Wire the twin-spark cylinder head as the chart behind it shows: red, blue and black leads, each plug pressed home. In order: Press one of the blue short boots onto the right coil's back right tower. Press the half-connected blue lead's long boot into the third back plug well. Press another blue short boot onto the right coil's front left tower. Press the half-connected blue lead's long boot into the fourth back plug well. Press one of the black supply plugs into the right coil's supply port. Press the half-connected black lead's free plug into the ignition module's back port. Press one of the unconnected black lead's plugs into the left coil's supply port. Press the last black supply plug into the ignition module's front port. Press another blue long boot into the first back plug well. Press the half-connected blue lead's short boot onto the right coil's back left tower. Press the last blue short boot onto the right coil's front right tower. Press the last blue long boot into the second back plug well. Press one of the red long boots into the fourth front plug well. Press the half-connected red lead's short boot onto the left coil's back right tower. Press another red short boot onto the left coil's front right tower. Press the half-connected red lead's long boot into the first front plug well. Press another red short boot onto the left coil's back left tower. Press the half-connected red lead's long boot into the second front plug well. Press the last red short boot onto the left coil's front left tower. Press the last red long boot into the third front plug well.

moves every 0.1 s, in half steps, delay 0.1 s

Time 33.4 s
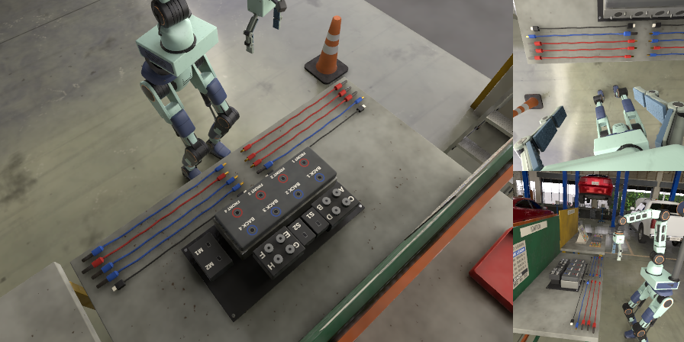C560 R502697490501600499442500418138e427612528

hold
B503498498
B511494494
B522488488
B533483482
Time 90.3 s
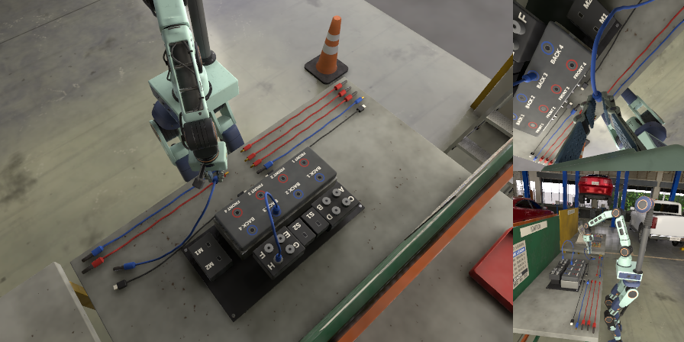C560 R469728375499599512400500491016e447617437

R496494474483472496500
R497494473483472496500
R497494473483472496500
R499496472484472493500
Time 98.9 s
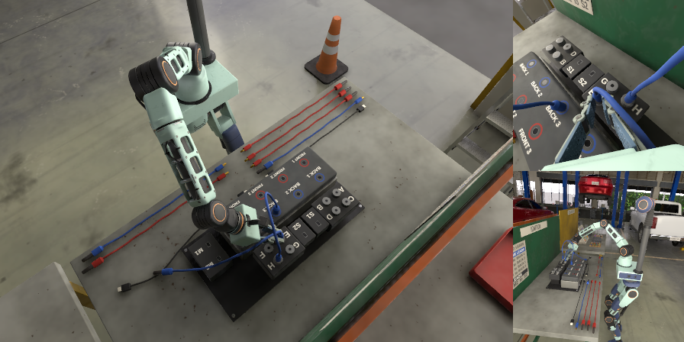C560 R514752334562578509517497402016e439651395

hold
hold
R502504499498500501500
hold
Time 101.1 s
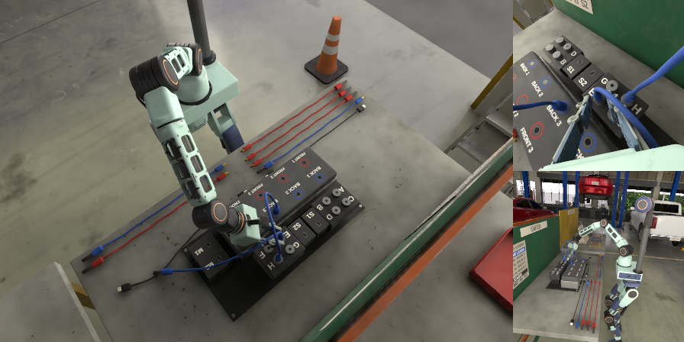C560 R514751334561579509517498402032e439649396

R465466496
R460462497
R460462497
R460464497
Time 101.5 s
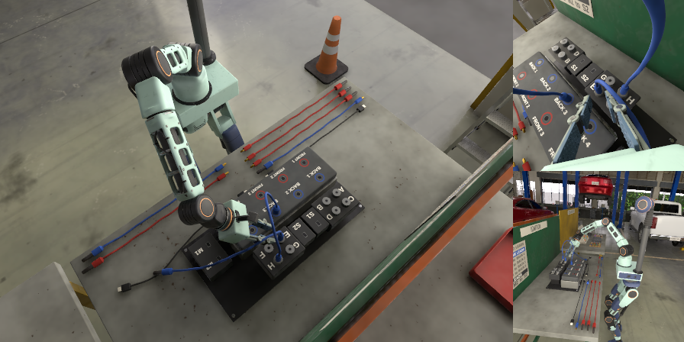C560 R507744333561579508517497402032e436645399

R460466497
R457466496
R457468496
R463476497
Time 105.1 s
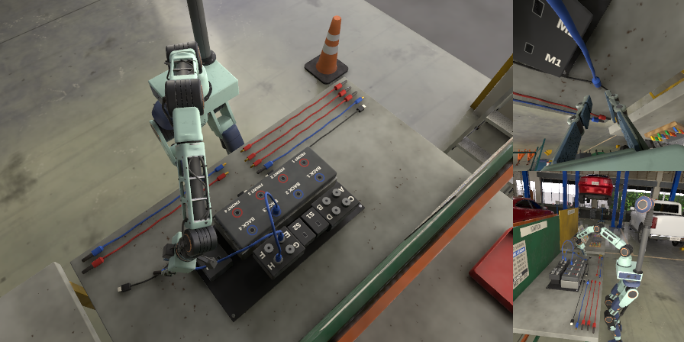C560 R430762314452588499501500400032e456661391

hold
R501504502
hold
hold
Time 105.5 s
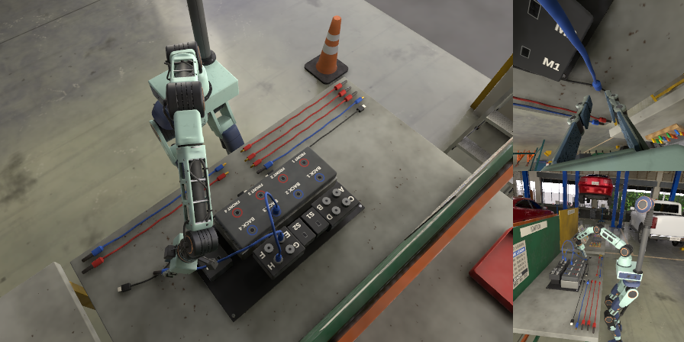C560 R430765314452588499502500400032e456662390

R497506499501500502500
R493514500
R490524499500500500500
R488530500
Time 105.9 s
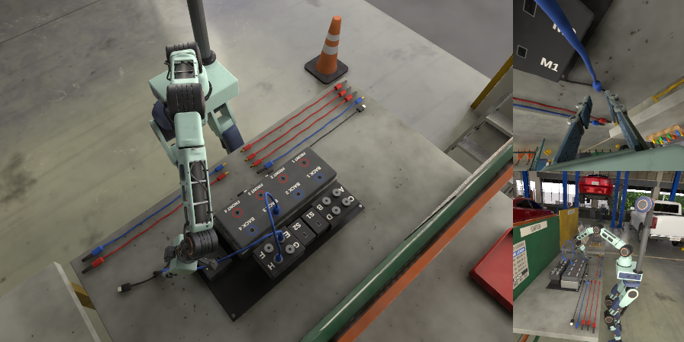C560 R430767313452588499502500400032e456663390

R489534502
R491534501
R493530500
R493524500
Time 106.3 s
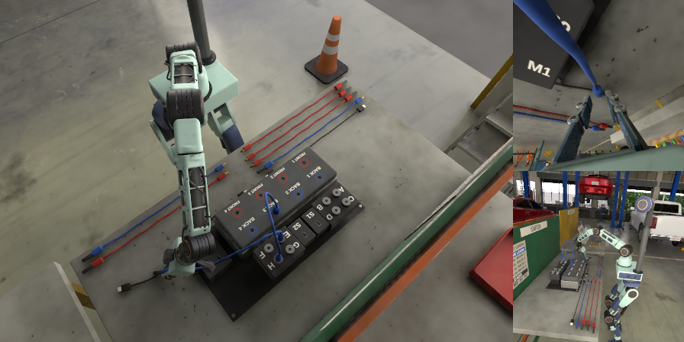C560 R427774314452588499502500400032e456667388

R494518499
R496512498
hold
R500502500
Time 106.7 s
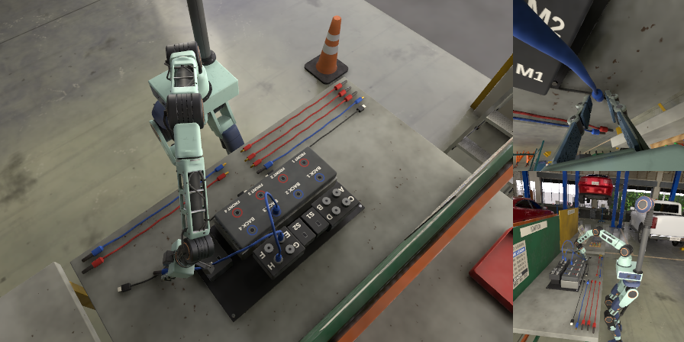C560 R426777313452588499502500400032e455669387

hold
hold
R500500500500500500478
hold
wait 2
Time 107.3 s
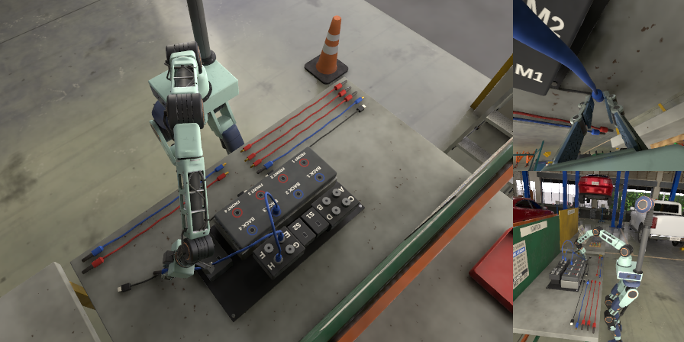C560 R426777313452588499502500400021e455669387

hold
hold
hold
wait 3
R501490502501500497500
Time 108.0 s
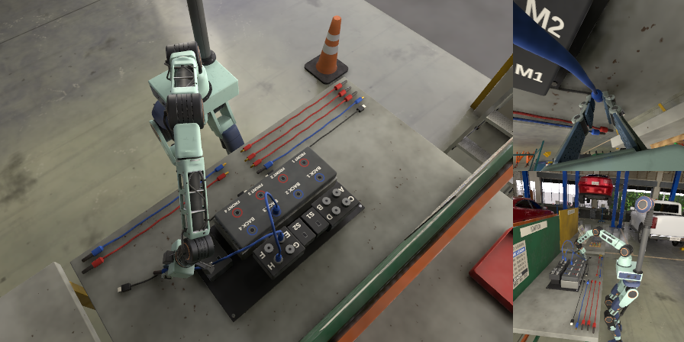C560 R426777313452588499502500400020e455669387

R501480502
R501466502500500496500
R501454502501500494500
R501442506501502490500
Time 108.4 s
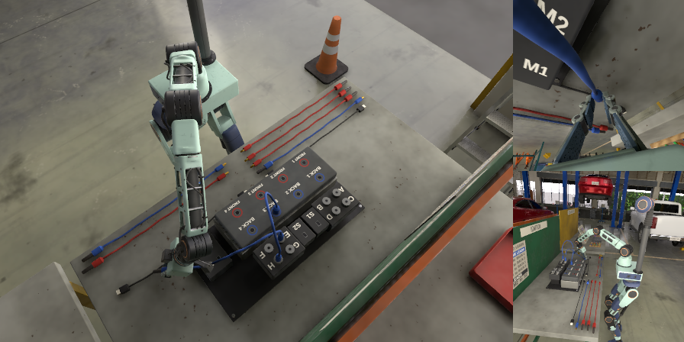C560 R426775314453588499502500400020e454666388

R502436511501502487500
R503432517500504486500
R505434520501504483500
R510438524501504478500
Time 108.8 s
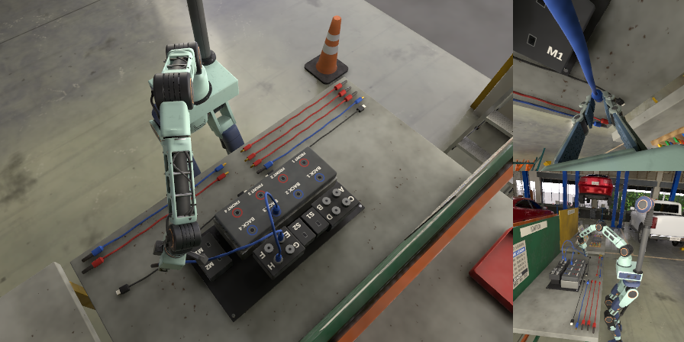C560 R427760316462592500500500400020e449655393

R511440529501506476500
R514442534500508474500
R516448537500510474500
R521452541499510472500
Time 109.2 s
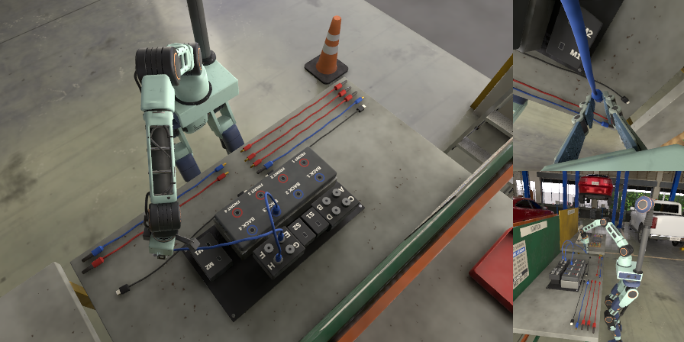C560 R430748322478598500496499400020e442642401

R524456542500510469500
R528462544498510471500
R531468546498512471500
R535470549498512471500
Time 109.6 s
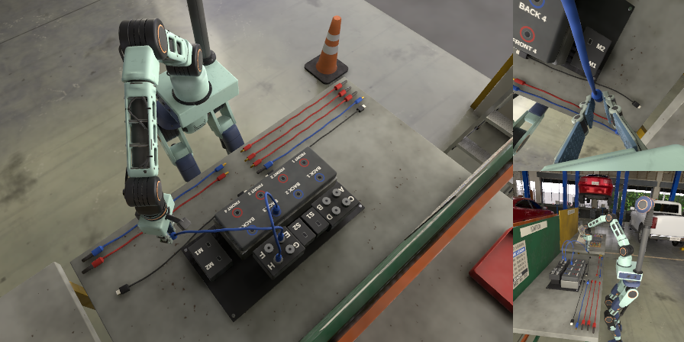C560 R435738332499600499488499401020e434632412

R538472549496512472500
R540476548496514474500
R544478548496516474500
R547482549497514476500
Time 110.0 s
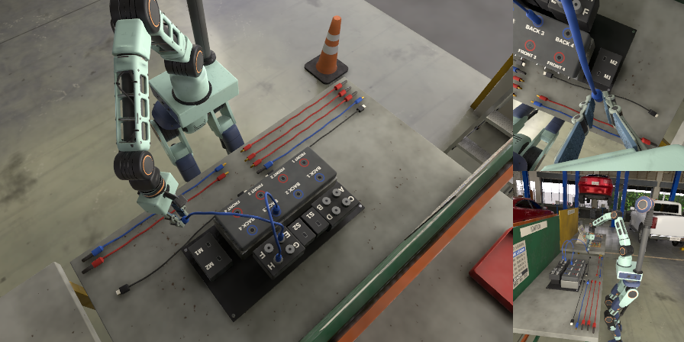C560 R444733342520598494478499402020e430624424

R549484545495514477500
R553488540495516477500
R556490536493516478500
R562492532493516481500
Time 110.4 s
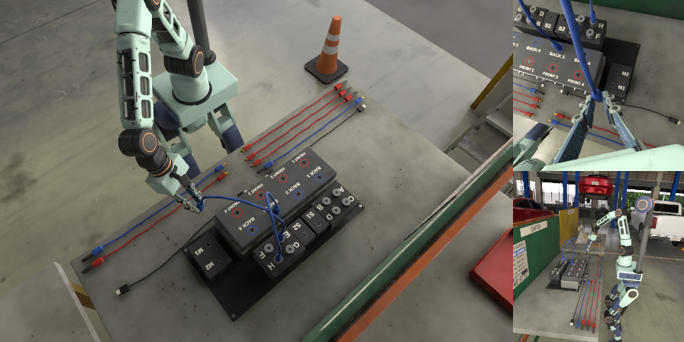C560 R455730352535593487466499406020e430618436

R566494527494516483500
R568498514494514483500
R565502502493514485500
R565506490495514489500
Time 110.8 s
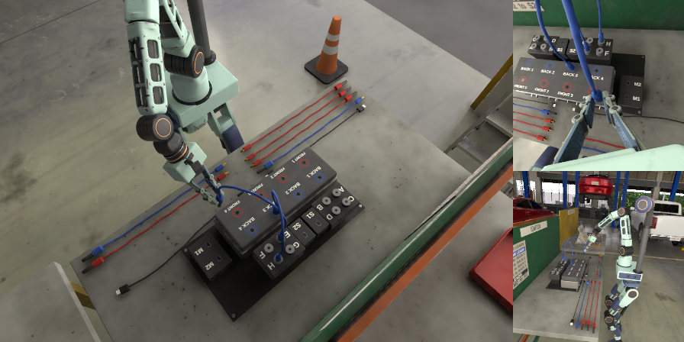C560 R470729357545586477455499411020e433615443

R565510483496512490500
R560516472495510492500
R554520466496508493500
R544526465498506497500
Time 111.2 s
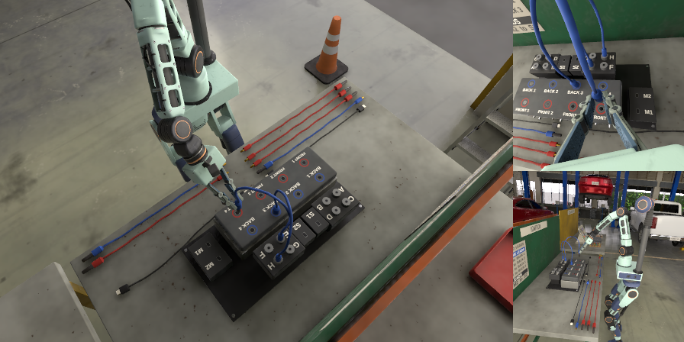C560 R483731355548582470448500415020e434616440

R534530467499504498500
R521528473497504499500
R512526481
R509522487
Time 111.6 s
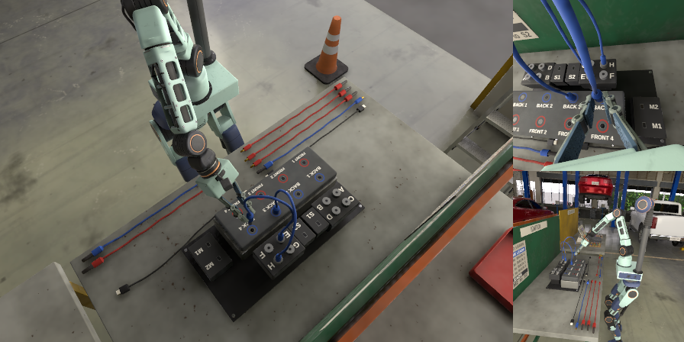C560 R491737347549581467444500417020e435620430

R506518491
hold
R500502500
hold
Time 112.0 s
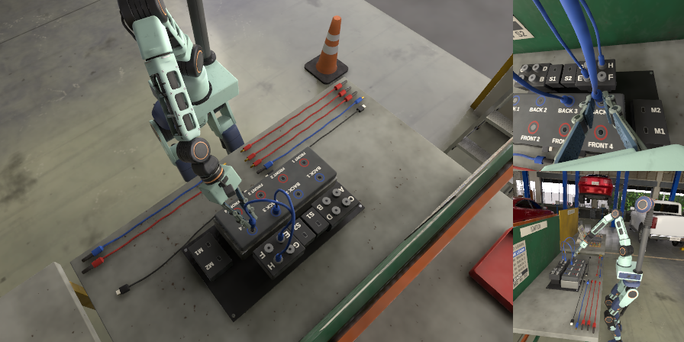C560 R493742344549580466444500417020e435622426

hold
R500500500499500498500
R498504501
R498508501498498497500
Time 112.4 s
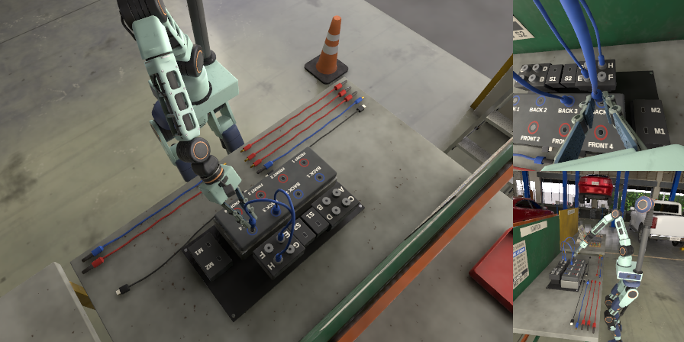C560 R493742345549580466443500417020e434622426

R500510500
R497510499501500497500
R501510502
R501508502
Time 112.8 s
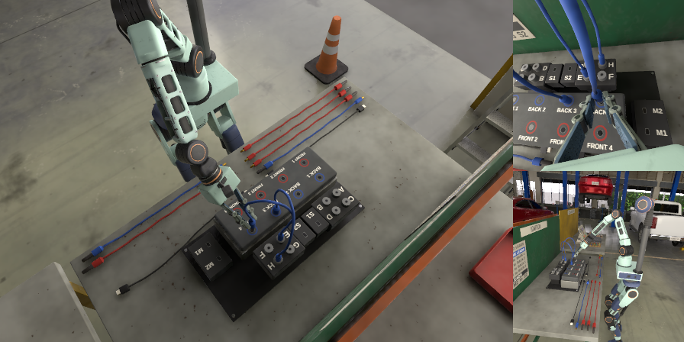C560 R493744345551579466444500417020e431624424

R501508502
R500508500
R500512500
R503514501500500500500
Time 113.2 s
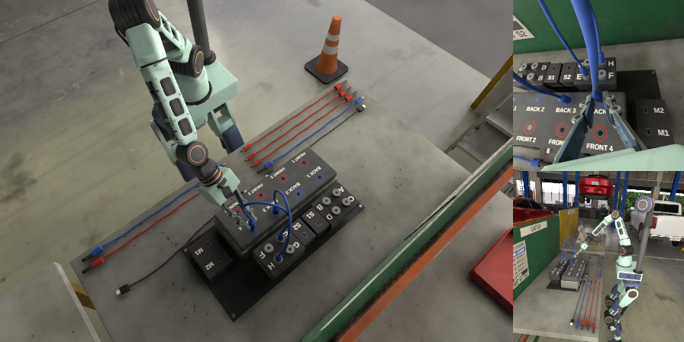C560 R493745345551579466444500417020e430625422

R501510502
R501508502
R503510501
R501510502
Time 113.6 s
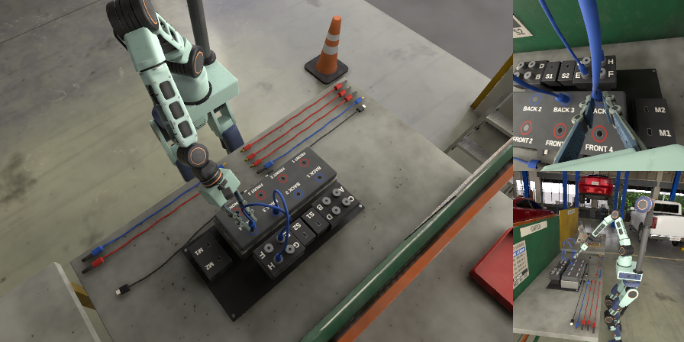C560 R493748345551579465444500417020e429626421

R501512502
R503514501
R503516501
R503514501
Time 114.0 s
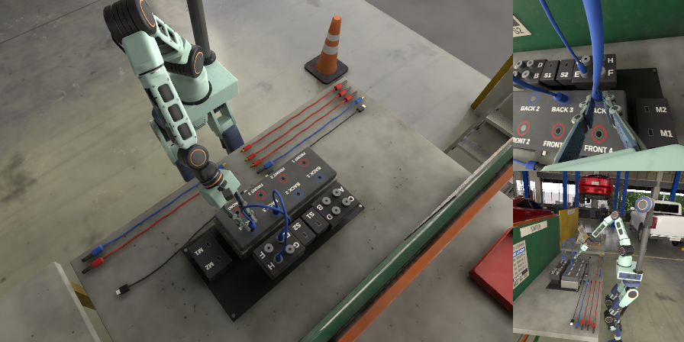C560 R493750345551579465444500417020e427627419

R503514501
R503516501
R503520501
R503522501
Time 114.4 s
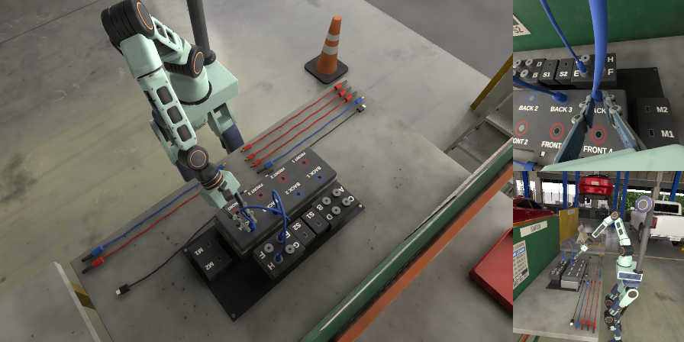C560 R493750345551578465444500417020e426628418

R503524501
R503522501
R503522501
R503522501
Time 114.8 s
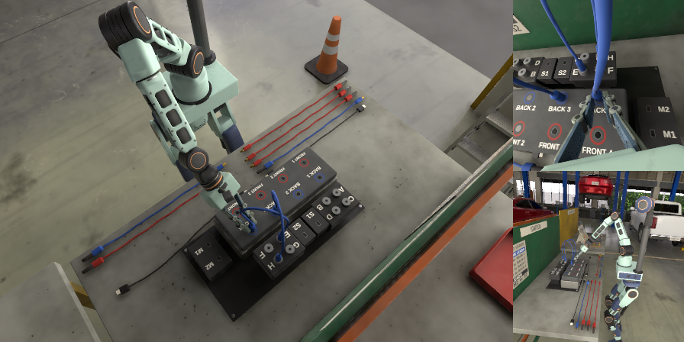C560 R493753345551578465444500417020e424630416

R504522502
R504522502
R503522501
R503526501
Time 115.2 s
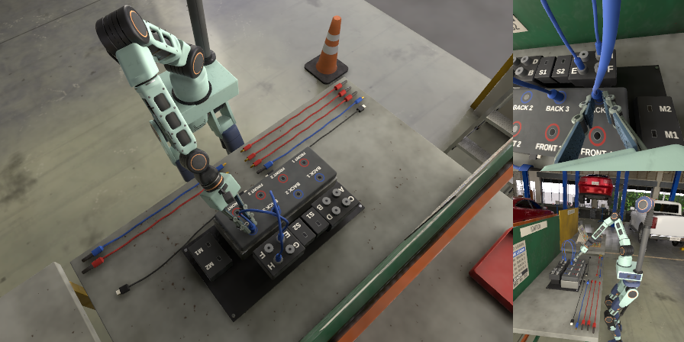C560 R493754345551578464444499417020e422631414

R501530502
R502502499501500502500
hold
hold
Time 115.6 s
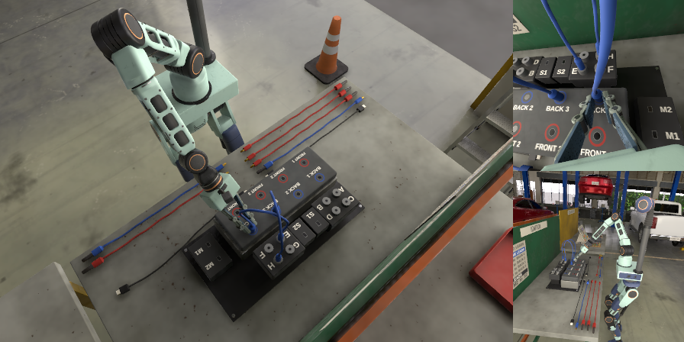C560 R493755345552577464444500417020e420632414

hold
hold
hold
R501500502503500501500
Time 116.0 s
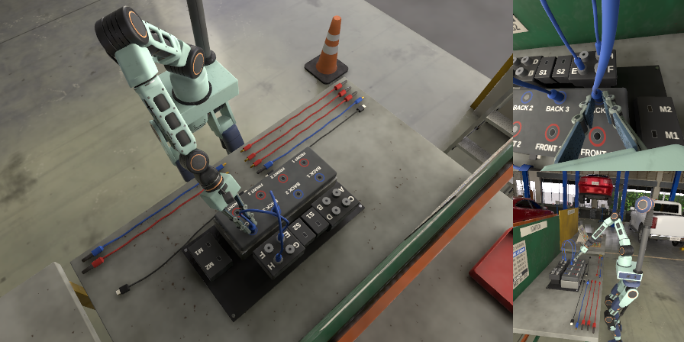C560 R493754345551578465444500417020e422631414

R501498502
hold
R501496502
hold
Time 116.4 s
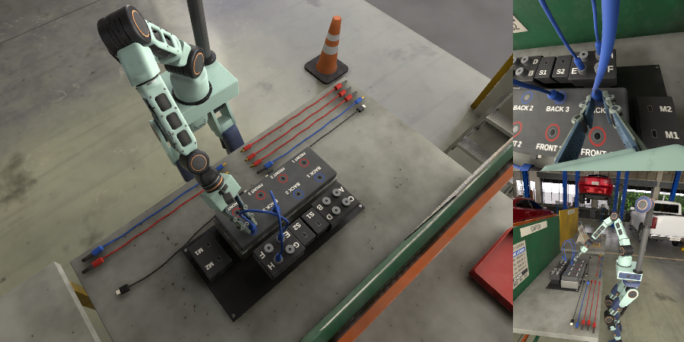C560 R493754345551579465444500417020e424631415

hold
hold
hold
hold
R501498502500498500515
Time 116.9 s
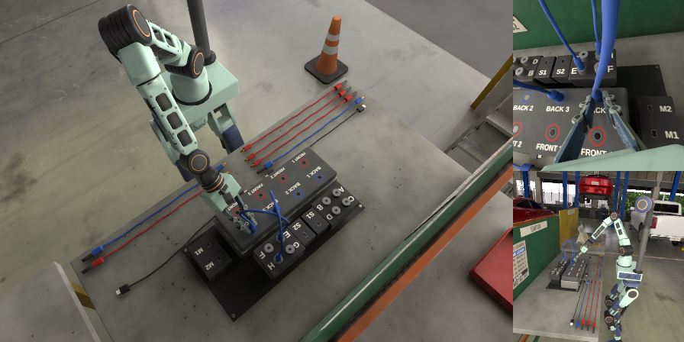C560 R493754345551579465444500417020e424630415

R501500502500498500509
R499502503500500500500
R496502500
R492492503
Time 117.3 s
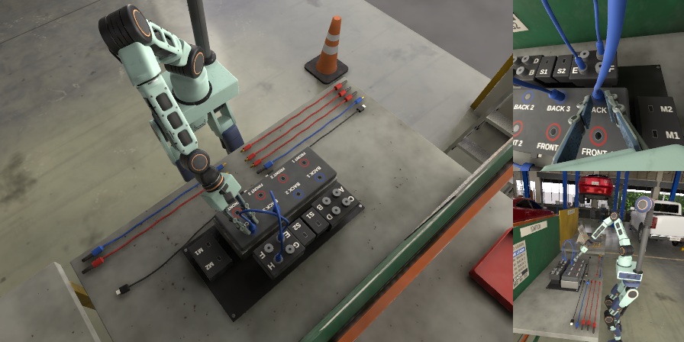C560 R493755345551579466444500417029e424630415

R487482506
R480472513
R473464517
R469462522
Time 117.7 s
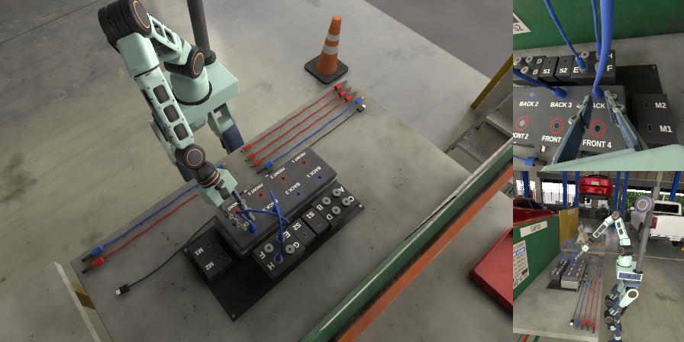C560 R490750347551579465444500417029e424627419

R467464523
R468466527
R471468525
R476476522
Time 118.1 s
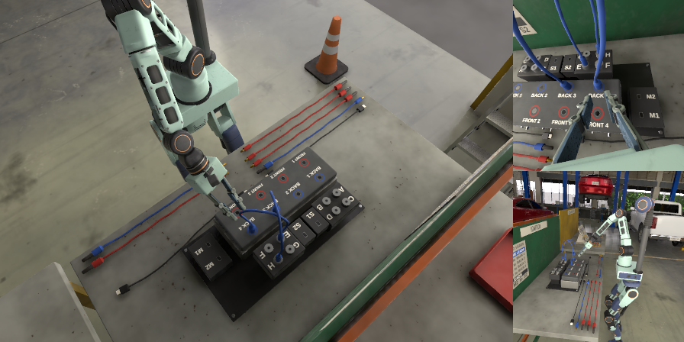C560 R483742353551579465444500417029e424621430

R482484516
R491492508
hold
hold
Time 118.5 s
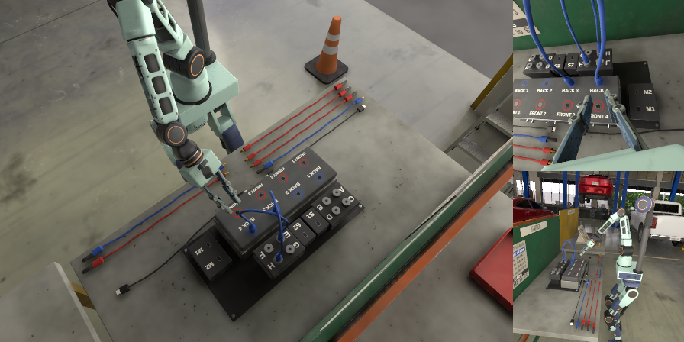C560 R480738356551579465444500417029e425618437

R483494496502496503505
R462486493505492508500
R445482487510486515500
R433484480511482521497
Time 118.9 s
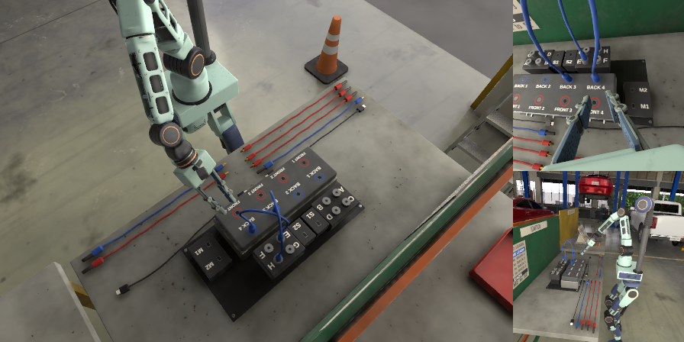C560 R476737355550581468446500416035e426617438

R431486477512480523500
R436488476512480523500
R439490474511480526500
R444494474510480527500
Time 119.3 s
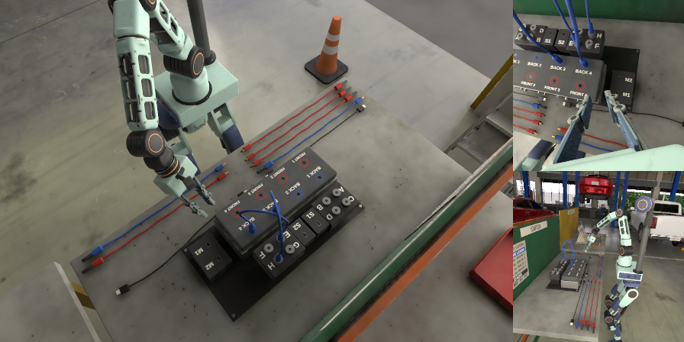C560 R459733350538591484461500408032e428619434

R448496473509480525500
R451500471507480526500
R453500470505482527500
R455502469504482526500
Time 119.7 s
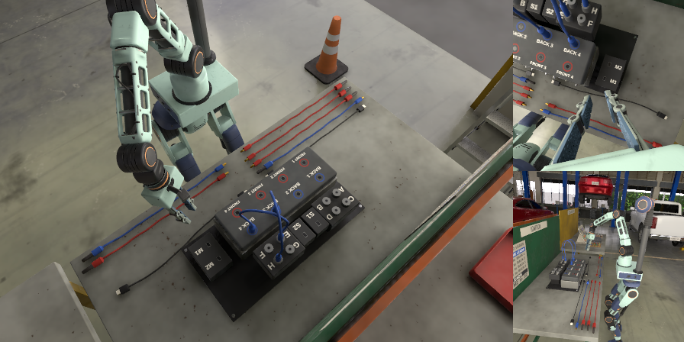C560 R447732344521598495475500403032e428623426

R456504471504480526500
R459508472504480526500
R461508472503480527500
R460508471501480528500
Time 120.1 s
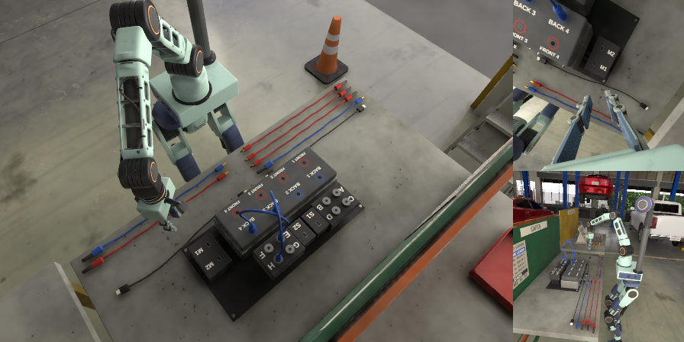C560 R437732337502600500490500401032e430627418

R462510469500480526500
R463514471498482527500
R462514469498482527500
R464514468498480527500
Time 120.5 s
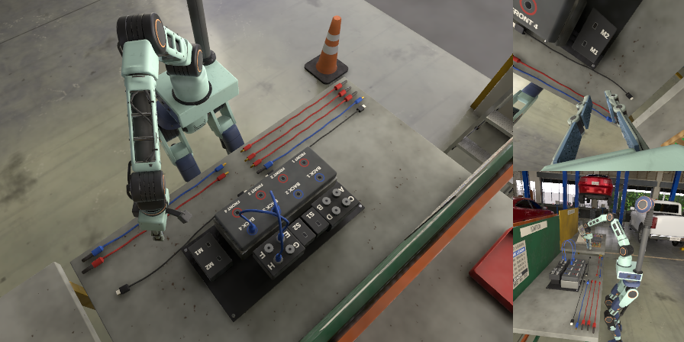C560 R428734331482598500504500400032e434631412

R462518469496480528500
R464520468494480528500
R464522468493482526500
R464522468493482526500
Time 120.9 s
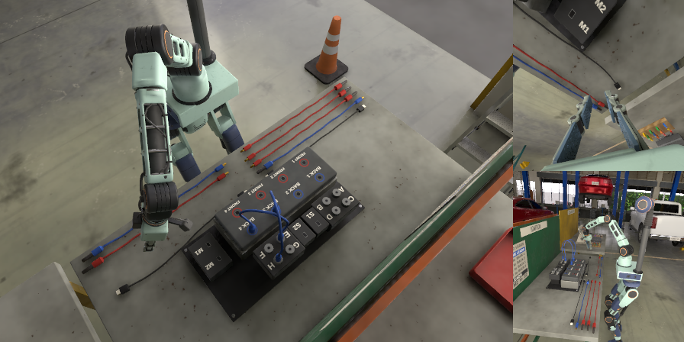C560 R419737323463593493519500402032e438635408

R464526468493480526500
R461530468491482527500
R458534467491482527500
R457538465490482525500
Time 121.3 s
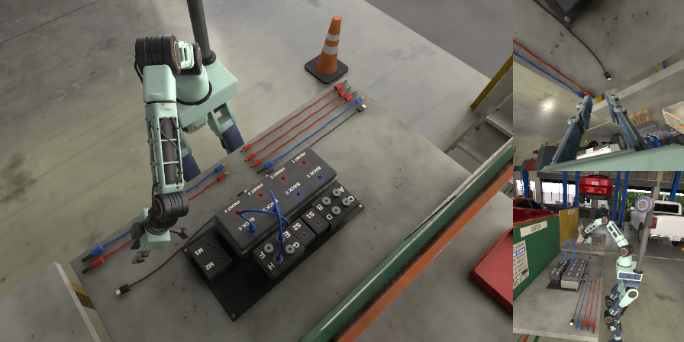C560 R411743316447583482532501405032e443639404

R456546464488482526500
R457550461487482525500
R461558463488484522500
R463564467488484522500
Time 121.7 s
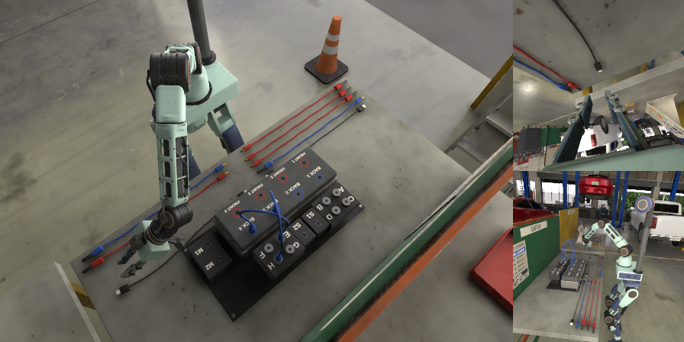C560 R402750308437572470543501410032e449647398

R470564474490488518500
R474562481491492513500
R480552487493494507500
R490544492495496503500
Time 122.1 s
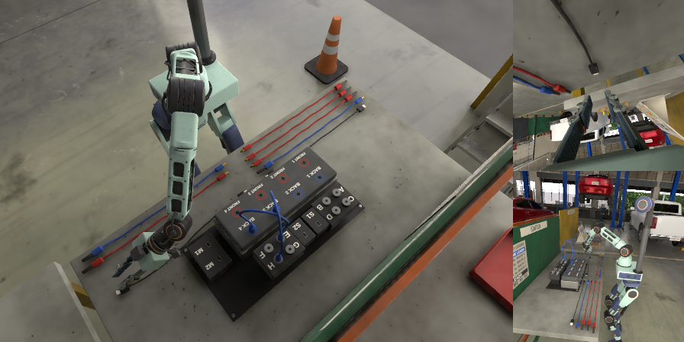C560 R395765302431560460551501414032e456660391

R495532496
R499526498
R500514500
hold
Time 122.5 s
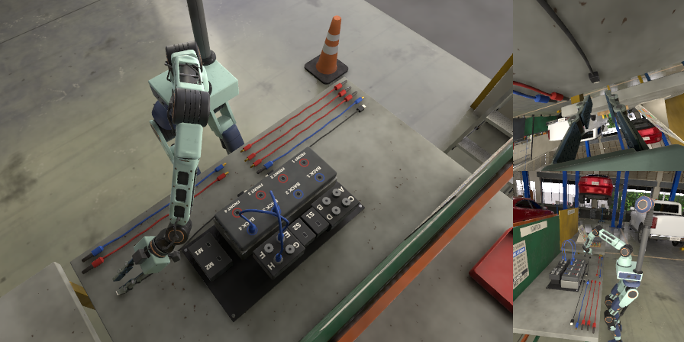C560 R394772301431558458552500415032e459667389

hold
R499504498
R498512497
R499522498e495516492
R497526499
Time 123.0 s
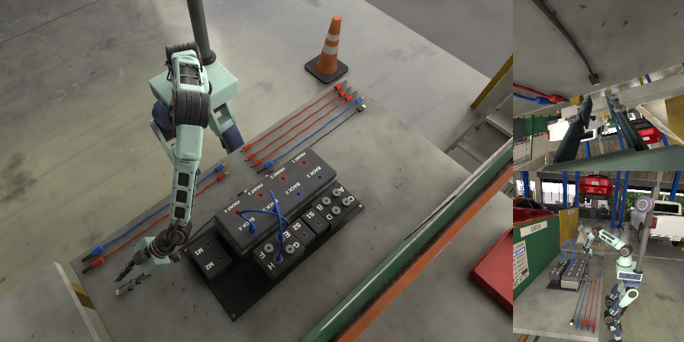C560 R394773300431558458552500415032e459668388

R497530499499500503500
R499528498
R500526500500500500500
R500520500
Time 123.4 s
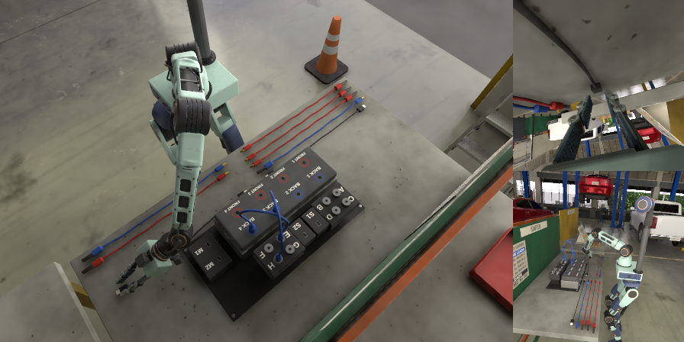C560 R393779300430557458552501415032e459674386

R500516500
R501510497
hold
hold
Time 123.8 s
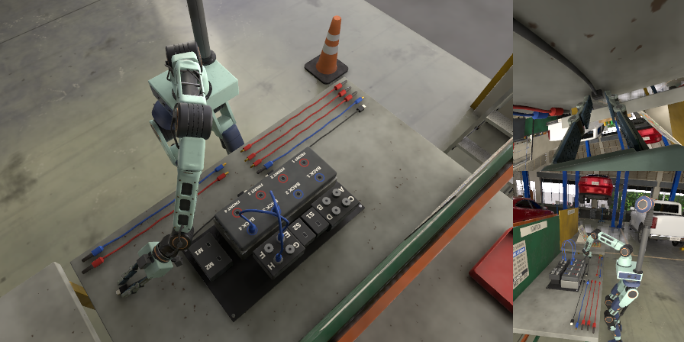C560 R393782300430558458552500415032e459677385

hold
R500500500500500500478
hold
hold
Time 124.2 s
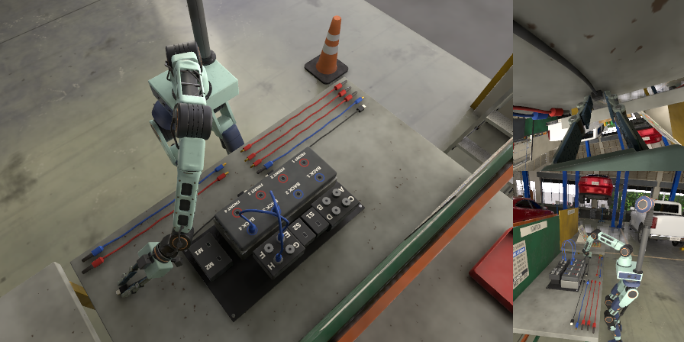C560 R393783300430558458552500415026e459677385

hold
hold
hold
hold
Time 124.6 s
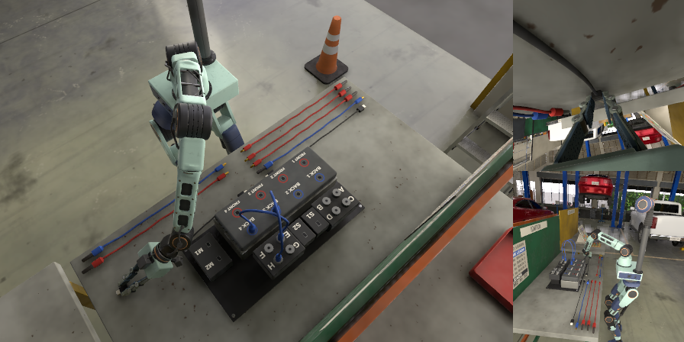C560 R393783300430558458552500415021e459677385

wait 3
R501488502
R502474503501500497500
R506458506502500496500
R508446509504502495500
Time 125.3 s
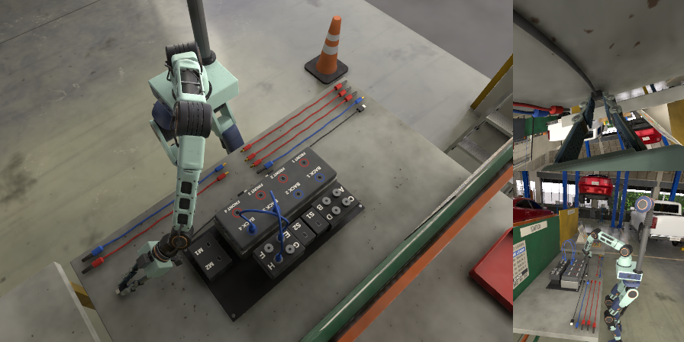C560 R394780300431558458552500415021e459674386

R510430515505504492500
R510418520505504492500
R515416524505506492500
R518418529506508491500
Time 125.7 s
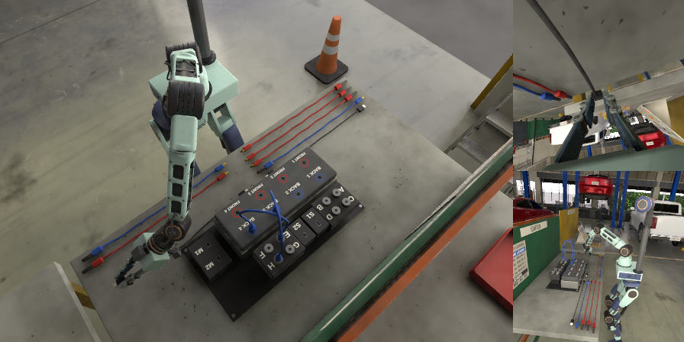C560 R396766303433563460551500414021e455659391

R518422536508510490500
R518422541507510489500
R519424542507512489500
R521426546507516489500
